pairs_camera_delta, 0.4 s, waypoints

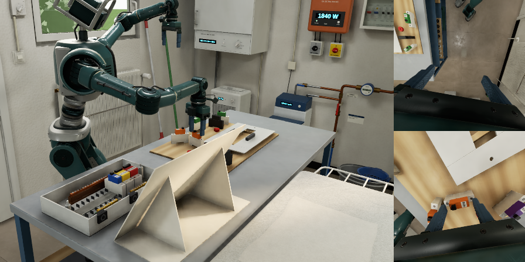R 0 -1 1603, -4 94 33, 66 28 -70, 61. L -141 -476 1998, -4 94 33, -70 -26 67, 110. Base. Camera 624, 4 -94 -34

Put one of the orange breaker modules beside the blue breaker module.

R: position x=-1 y=+18 z=+7 rotation rx=+0.1 ry=-0.1 rz=+0.0 | L: position x=+0 y=+0 z=+0 | base forward=+0 left=+0 turn_left=+0.0
